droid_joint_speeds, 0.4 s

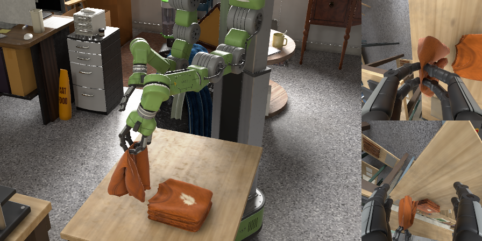R joints -18 -7 24 114 154 127 -5, 466 10 160, 32 44 -84, -93 29 -21, 126, tips 18 -74 147, 18 74 147, -18 74 147, -18 -74 147. L joints 20 40 46 18 63 -121 -32, 686 318 223, 21 -31 -92, -49 78 -38, 0, tips 18 8 145, 18 -8 145, -18 -8 146, -18 8 145. Torso joints 713. Base. Camera 1271 1375 1024, -52 -69 -50, -80 59 1

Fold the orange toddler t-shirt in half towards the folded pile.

[0.00, 0.00, 0.00, 0.00, 0.00, 0.00, 0.00, 0.00, 0.000, 0.000, 0.000, 0.000, 0.000, 0.000, 0.000, 0.000, 0.000, 0.000, 0.000, 0.000, 0.15, -0.16, 0.09, 0.05, 0.09, -0.03, -0.12, 1.00, 0.000, 0.000, 0.000, 0.000, 0.000, 0.000, 0.000, 0.000, 0.000, 0.000, 0.000, 0.000, 0.000, 0.000, 0.000, 0.000]
